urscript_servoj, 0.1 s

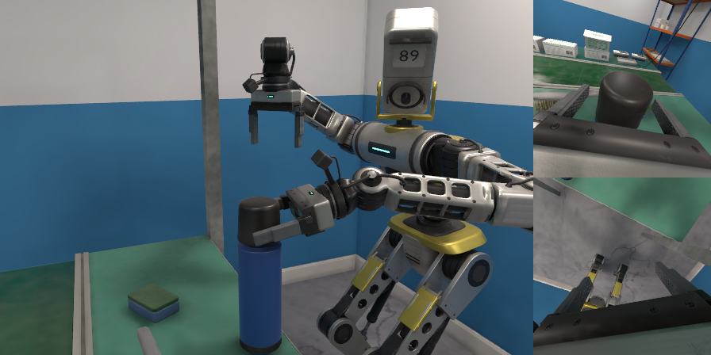R joints 121 5 -85 65 -64 109 -152, 434 7 317, 0 0 -100, 60 -80 0, 110. L joints 82 71 -79 106 39 -29 -128, 608 306 228, 95 -21 -24, -22 -98 0, 110. Torso joints 265. Camera 854 935 476, -38 -89 -24, -92 39 -1
servoj([2.1095, 0.0948, -1.4843, 1.1315, -1.1190, 1.9011, -2.6467]) # right
rq_move(0) # right
servoj([1.4363, 1.2418, -1.3742, 1.8584, 0.6774, -0.5082, -2.2347]) # left
rq_move(0) # left
set_torso([0.265])

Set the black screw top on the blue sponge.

servoj([1.4368, 1.2322, -1.3748, 1.8461, 0.6765, -0.5061, -2.2365]) # left
